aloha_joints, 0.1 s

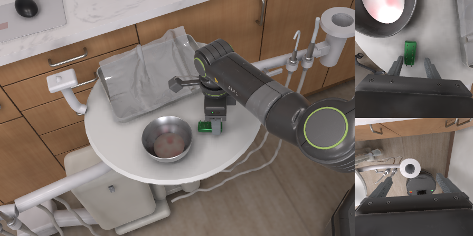R joints 60 -22 55 -5 -112 29, 595 75 233, 0 0 -100, 0 -100 0, 110. L joints -3 52 77 53 -79 54, 361 583 22, -1 -1 -100, 91 -42 0, 52. Torso joints 808. Camera -106 781 746, 57 -12 -81, -34 -93 -10
[-0.055, 0.907, 1.345, 0.932, -1.382, 0.948, 0.48, 1.047, -0.381, 0.956, -0.093, -1.955, 0.504, 1.00, 0.808]

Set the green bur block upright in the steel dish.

[-0.055, 0.905, 1.344, 0.928, -1.380, 0.945, 0.48, 1.047, -0.381, 0.957, -0.093, -1.955, 0.504, 1.00, 0.808]
